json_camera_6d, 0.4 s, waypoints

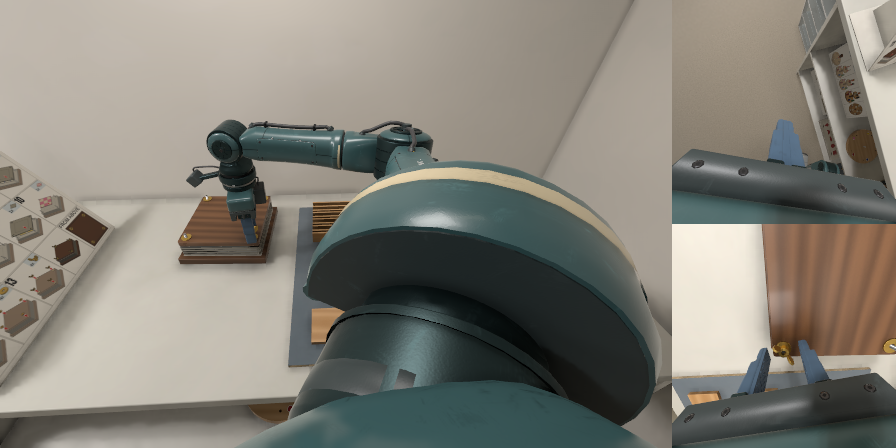R -189 14 658, 0 77 64, -21 -63 75, 40. L -468 330 97, -33 60 73, 44 -58 69, 0. Base. Head -64 40. Camera 518, 0 -77 -64
{"right": {"position": [-0.189, 0.014, 0.658], "rotation": [-0.977, 0.135, -0.166, -0.214, -0.626, 0.750], "gripper": 0.040}, "left": {"position": [-0.468, 0.330, 0.097], "rotation": [-0.834, -0.547, 0.070, 0.439, -0.582, 0.685], "gripper": 0.000}, "base": [0.000, 0.000, 0.000], "head": [-1.122, 0.699]}

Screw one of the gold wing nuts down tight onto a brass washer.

{"right": {"position": [-0.188, 0.014, 0.658], "rotation": [-0.924, 0.244, -0.296, -0.384, -0.592, 0.709], "gripper": 0.040}, "left": {"position": [-0.468, 0.330, 0.097], "rotation": [-0.834, -0.547, 0.069, 0.439, -0.582, 0.685], "gripper": 0.000}, "base": [0.000, 0.000, 0.000], "head": [-1.121, 0.699]}
